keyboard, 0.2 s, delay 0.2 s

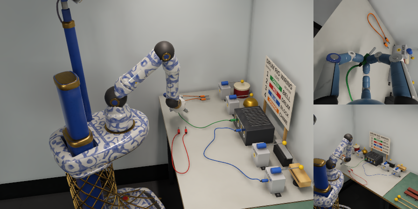R 75 1119 1760, 21 63 75, 93 -36 5, 11, tips 0 -15 132, 9 5 130, -12 9 132. Base. Camera 1188, -3 53 85, 100 6 0

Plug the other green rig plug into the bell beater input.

> d15 r1 w2 i1 e8 l1 x11 thumb 0 1 -1 index -1 0 0 middle 1 0 -1
